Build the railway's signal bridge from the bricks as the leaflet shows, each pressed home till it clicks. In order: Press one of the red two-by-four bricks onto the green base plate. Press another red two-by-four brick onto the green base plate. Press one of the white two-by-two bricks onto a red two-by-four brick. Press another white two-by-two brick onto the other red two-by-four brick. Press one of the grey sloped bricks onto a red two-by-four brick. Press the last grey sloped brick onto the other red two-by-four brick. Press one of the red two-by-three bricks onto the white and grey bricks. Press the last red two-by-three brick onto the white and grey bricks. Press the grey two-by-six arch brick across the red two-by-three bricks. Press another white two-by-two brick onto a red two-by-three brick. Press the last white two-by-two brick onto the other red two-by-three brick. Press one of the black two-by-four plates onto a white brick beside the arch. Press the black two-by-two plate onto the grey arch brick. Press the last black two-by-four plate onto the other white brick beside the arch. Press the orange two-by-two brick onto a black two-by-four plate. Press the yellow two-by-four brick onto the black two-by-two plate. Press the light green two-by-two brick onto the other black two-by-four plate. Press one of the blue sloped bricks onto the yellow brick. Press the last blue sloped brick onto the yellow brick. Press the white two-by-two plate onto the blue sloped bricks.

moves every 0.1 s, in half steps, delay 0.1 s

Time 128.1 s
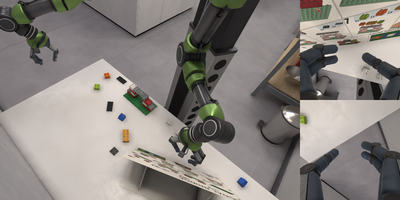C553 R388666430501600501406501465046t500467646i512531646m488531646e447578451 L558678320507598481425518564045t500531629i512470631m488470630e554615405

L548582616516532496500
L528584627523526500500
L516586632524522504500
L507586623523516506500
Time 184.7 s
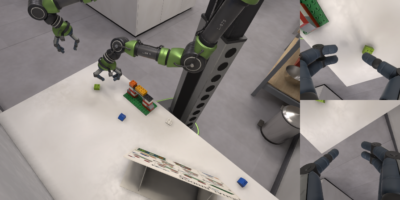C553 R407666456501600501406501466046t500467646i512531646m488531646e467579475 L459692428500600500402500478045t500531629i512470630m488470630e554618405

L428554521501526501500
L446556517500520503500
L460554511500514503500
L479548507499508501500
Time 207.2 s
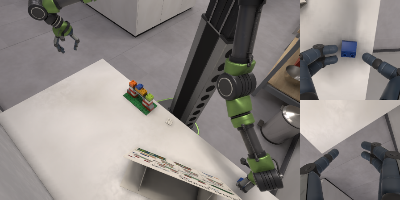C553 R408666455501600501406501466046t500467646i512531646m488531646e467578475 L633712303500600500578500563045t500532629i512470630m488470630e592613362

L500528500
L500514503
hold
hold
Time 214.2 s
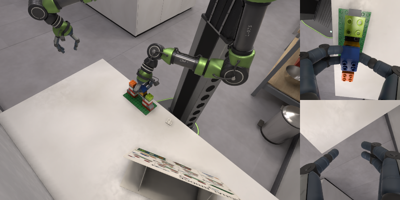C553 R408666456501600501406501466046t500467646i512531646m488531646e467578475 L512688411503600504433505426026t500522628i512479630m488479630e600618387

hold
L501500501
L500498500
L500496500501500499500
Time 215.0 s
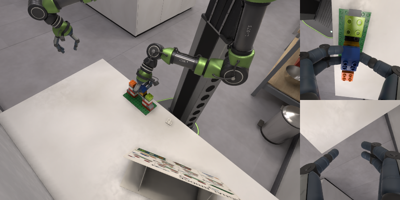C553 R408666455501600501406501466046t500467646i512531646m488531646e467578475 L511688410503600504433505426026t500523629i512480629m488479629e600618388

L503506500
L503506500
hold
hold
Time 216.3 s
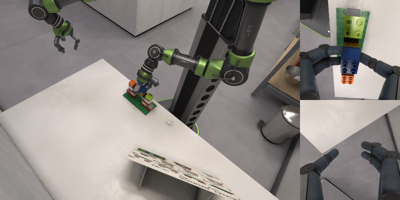C553 R408665456501600501406501466046t500467646i512531646m488531646e467578475 L511690410500600501432501427026t500522627i512479628m488479628e599618387

L504516501
hold
hold
L504508501t500493497i500506499m500506499
L504500501t500499500i500501500m500501500
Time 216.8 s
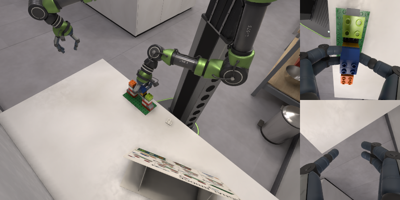C553 R408666455501600501406501466046t500467646i512531646m488531646e467578475 L511690410501600501432501427026t500521627i512479628m488479629e600618387

L504496501t500501500i500499500m500499500
L503494500t500502500i500497500m500497500
L503492500t500503500i500496500m500496500
L503486500t500506500i500494500m500494500
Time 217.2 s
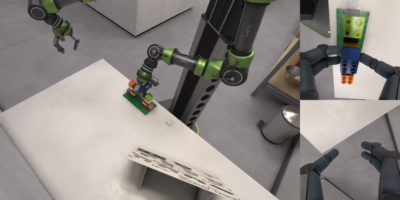C553 R407666456501600501406501466046t500467646i512531646m488531646e467578475 L511690410501600501432502427032t500524627i512476629m488476629e600618387

L504466501t500506501i500495501m500495501
L507446499500494500500t500505501i500496501m500496501
L521440484500470500500t500503501i500498501
L540448469500440500500t500502501i500498501
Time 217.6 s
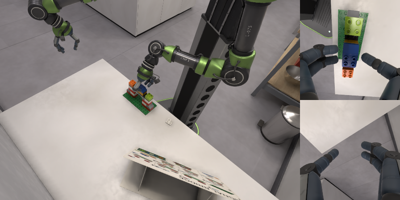C553 R408666456501600501406501466046t500467646i512531646m488531646e467578475 L512682410501600501436501423043t500531628i512471630m488471630e601618386

L559470455500420500500t500501501m500499501
L568492449499412501500
L573510446499410499500
L573522443499410499500
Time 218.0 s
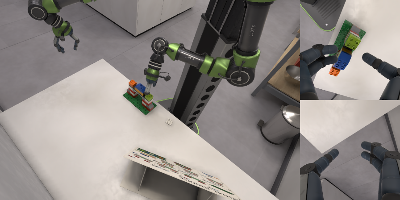C553 R408666455501600501406501466046t500467646i512531646m488531646e467578475 L523679401499600502480501402045t500532629i512470630m488469631e606616385

L575532442499412499500
L575542442499414499500
L573550446499414499500
L572556448499416499500
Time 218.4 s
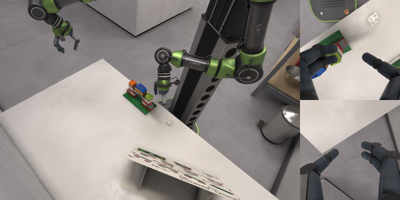C553 R408666455501600501406501466046t500467646i512531646m488531646e467578475 L535686391499600501532502405045t500532629i512470630m488469631e613614389

L568566449499418499500
L565574452499424499500
L555584459499432499500
L547588467499442499500
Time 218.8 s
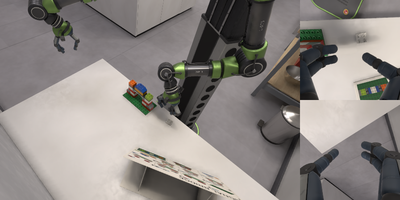C553 R408666455501600501406501466046t500467646i512531646m488531646e467578475 L546698383500600501572501430045t500532629i512470630m488469631e616613399

L530580479499462499500
L518566487499480499500
L507540496
L504518499
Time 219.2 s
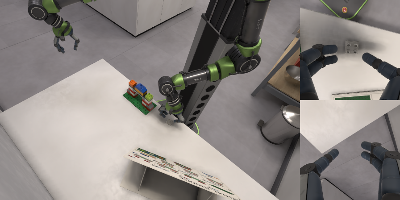C553 R408666455501600501406501466046t500467646i512531646m488531646e467578475 L550711380500600500583500444045t500532629i512470630m488469631e611615403

hold
hold
L503504500t500496500i500504500m500504500
L503510500t500488500i500512500m500512500
L501514501m500512500
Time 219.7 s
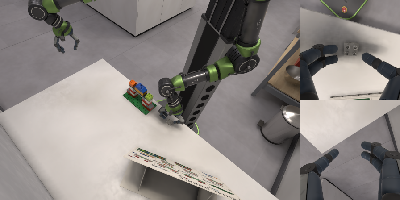C553 R408666456501600501406501466046t500467646i512531646m488531646e467578475 L551712380500600500583500444037t500527629i512474630m488474631e611615403

L501512501t500499500i500501500m500502500
L501510501t500496498i500503499m500504498
L501510501t500499500i500501500m500501500
L501510501t500494499i500505499m500505499
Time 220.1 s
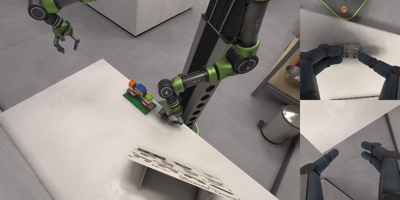C553 R408666455501600501406501466046t500467646i512531646m488531646e467578475 L551714380500600500583500444024t500521628i512479630m488480630e610615402

L500510500t500493497i500506498m500506498
Lt500499501i500502501m500501501
Lt500499500i500501500m500501500
Lt500503503i500499502m500498502
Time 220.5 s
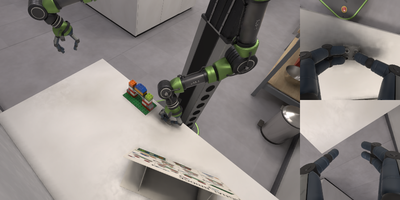C553 R408666456501600501406501466046t500467646i512531646m488531646e467578475 L550715380500600500583500444017t500517628i512483630m488483630e609616402

Li500500501m500499501
Lt500503503
Lt500499502i500504500m500504500
L504504501t500497502i500505500m500505500
Lt500496501i500505500m500505500
Lt500499500i500502499m500501499
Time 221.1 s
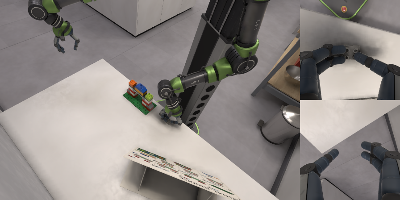C553 R408666456501600501406501466046t500467646i512531646m488531646e467578475 L550715380500600500583500444015t500516630i512484632m488484632e609616402

L503502500t500497498i500503498m500503498
L503482500
L500456503501502501500
L490420510500516500500t500496498i500504498m500504498
L480396520500534500500
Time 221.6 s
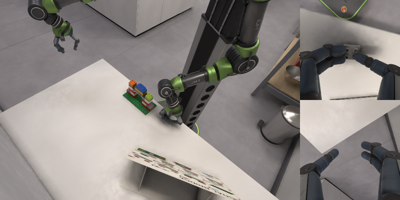C553 R408666455501600501406501466046t500467646i512531646m488531646e467578475 L550710380500600500582500443015t500516629i512484631m488484631e612615402

L465392533500554500500t500495498i500505498m500505498
L452398540500566500500
L441414548500574500500t500494496i500506497
L435426554500580500500t500492496m500506498
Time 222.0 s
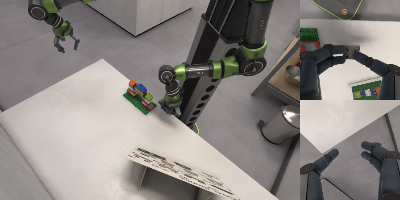C553 R408666456501600501406501466046t500467646i512531646m488531646e467578475 L544693385500600500561500421015t500517629i512485631m488485631e616613394

L429438559501584501500
L428446561501586501500t500491495i500507497m500506497
L425456564501586501500
L424464562500586500500t500490494i500508496m500507496
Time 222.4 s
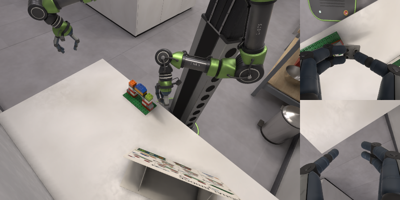C553 R408666455501600501406501466046t500467646i512531646m488531646e467578475 L531682395500600500515500401015t500516629i512485631m488485631e610615386

L424472562500588500500
L424480562500588500500
L429490559501584501500
L438500554501578501500
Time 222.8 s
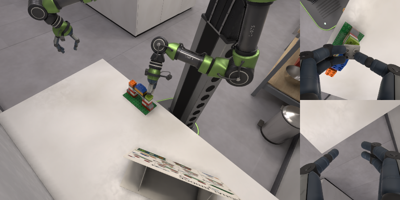C553 R408666455501600501406501466046t500467646i512531646m488531646e467578475 L518678406501600500463500407015t500516629i512485631m488485631e601618386

L451512541501562501500
L465522530501544501500
L483518517501524501500
hold
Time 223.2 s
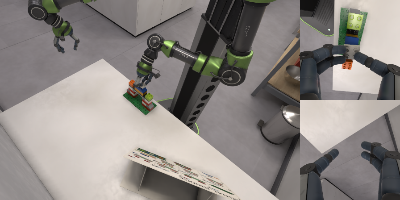C553 R408666456501600501406501466046t500467646i512531646m488531646e467578475 L509680413501600500433501426015t500516629i512485631m488485631e598619387

hold
hold
hold
L501500501
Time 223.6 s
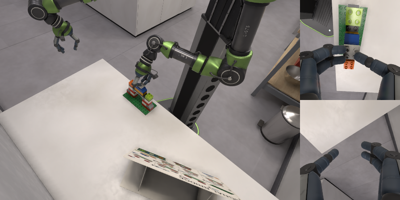C553 R408666455501600501406501466046t500467646i512531646m488531646e467578475 L509680413500600500431501427015t500516629i512485631m488485631e598618387

L500502503
L500504503
L501504501
L503508500
L503512500
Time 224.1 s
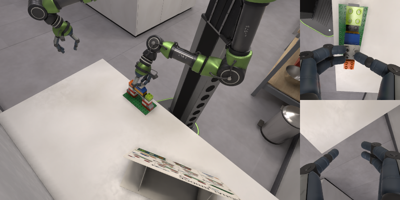C553 R408666456501600501406501466046t500467646i512531646m488531646e467578475 L509681414500600500431501427015t500516629i512485631m488485631e597619387

L503514500
L501516501
L501520501500502500500
L501520501
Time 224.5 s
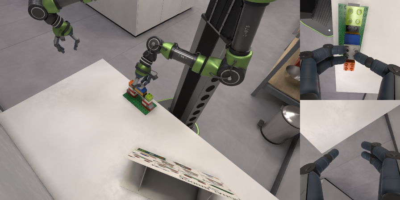C553 R408666456501600501406501466046t500467646i512531646m488531646e467578475 L509683414500600500431500427015t500516629i512485631m488485630e597619387

L503520500
L503518500500500500500
hold
hold
hold
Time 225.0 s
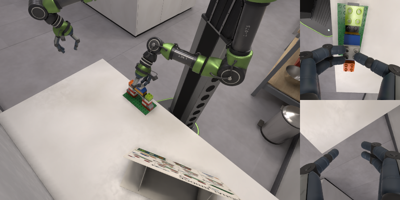C553 R408666456501600501406501466046t500467646i512531646m488531646e467578475 L509683414499600500431499428015t500516628i512484630m488484630e597619387

L503510500t500495498i500505499m500505499
L503504500t500501500i500501500m500501500
L503500500t500502500i500499500m500499500
L503496500t500503500i500497500m500497500
L503492500t500504500i500495500m500495500
L504486501t500508501i500491500m500491500
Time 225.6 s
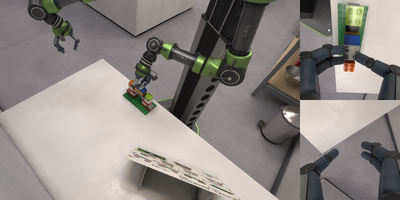C553 R408666456501600501406501466046t500467646i512531646m488531646e467578475 L509683414500600500431500428019t500518627i512483630m488483630e598619387

L504464501t500512502i500488501m500488501
L510440499
L528412494i500494500
L555398487
